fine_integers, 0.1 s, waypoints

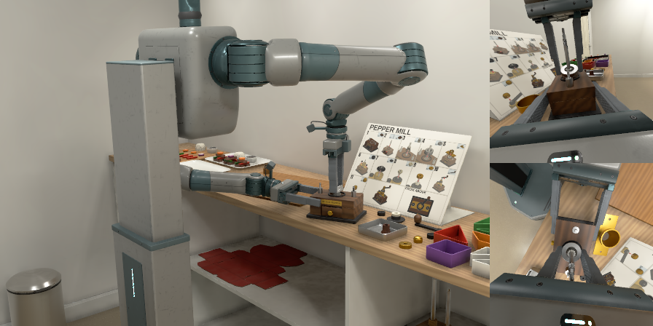R 509 -121 102, 0 1 -100, 91 41 0, 48. L 492 -78 58, 40 -91 -9, -92 -40 0, 100. Base. Camera -842 -1400 607, 59 78 -22, 79 -61 -3
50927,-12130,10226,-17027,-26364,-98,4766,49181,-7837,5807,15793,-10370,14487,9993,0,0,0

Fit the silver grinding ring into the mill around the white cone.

50984,-12260,10334,-16957,-26468,28,4666,49287,-7782,5781,15851,-10339,14596,8994,28,-1,-5
